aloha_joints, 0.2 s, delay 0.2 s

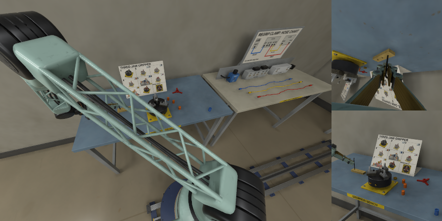R joints -48 58 89 -63 65 144, 790 428 85, 51 -63 -58, 78 63 0, 6. Torso joints 167. Camera 56 190 745, 65 -17 -74, -26 -97 0
[-0.832, 1.014, 1.551, -1.093, 1.139, 2.506, 0.03, 0.167]

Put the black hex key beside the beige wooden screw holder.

[-0.831, 1.021, 1.546, -1.096, 1.138, 2.508, 0.00, 0.167]
